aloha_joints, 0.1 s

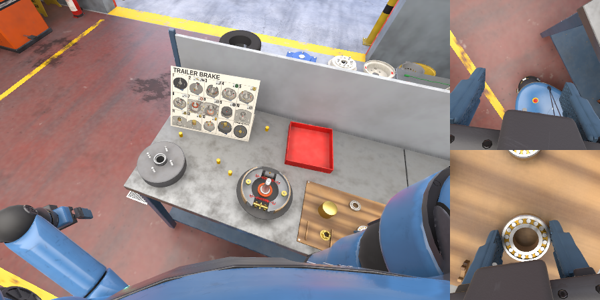R joints 83 1 90 15 -89 -83, 178 -573 21, 25 0 -97, 0 -100 0, 59. L joints 43 -6 130 7 -109 -20, 345 431 198, 26 10 -96, 34 -94 0, 94. Torso joints 837. Base. Camera 99 -12 879, 53 -9 -84, -17 -99 0
[0.752, -0.103, 2.264, 0.113, -1.899, -0.352, 1.00, 1.456, 0.013, 1.574, 0.254, -1.558, -1.456, 0.63, 0.837, 0.000, 0.000, 0.000]

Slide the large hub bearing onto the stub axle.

[0.754, -0.102, 2.262, 0.114, -1.899, -0.353, 1.00, 1.444, -0.002, 1.628, 0.254, -1.593, -1.435, 0.47, 0.837, 0.000, 0.000, 0.000]
